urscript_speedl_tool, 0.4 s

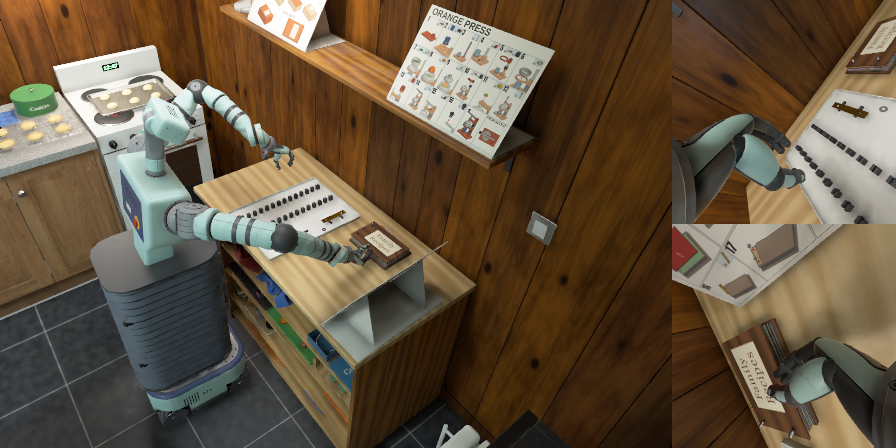R 167 1324 1395, 60 -4 80, 22 97 -12, 10, tips 13 28 104, 17 51 105, 4 52 106. L -175 1156 1697, 5 100 7, -88 8 -48, 34, tips 12 -16 105, 17 -63 106, 4 -63 106. Base. Camera 1391, 2 65 76, 100 -3 0

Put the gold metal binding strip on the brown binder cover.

speedl(in_tool([0.011, -0.126, -0.048, -0.11, -0.26, -0.18]), a=5) # right
rq_move(152) # right
set_thumb([-0.001, -0.028, 0.000]) # right
set_index([-0.001, 0.027, 0.000]) # right
set_middle([0.000, 0.028, 0.000]) # right
speedl(in_tool([0.028, -0.075, 0.043, -0.06, 0.08, 0.85]), a=5) # left
rq_move(142) # left
set_thumb([0.000, 0.000, 0.000]) # left
set_index([0.000, 0.000, 0.000]) # left
set_middle([0.000, 0.000, 0.000]) # left
set_base([0.000, 0.000, 0.000])
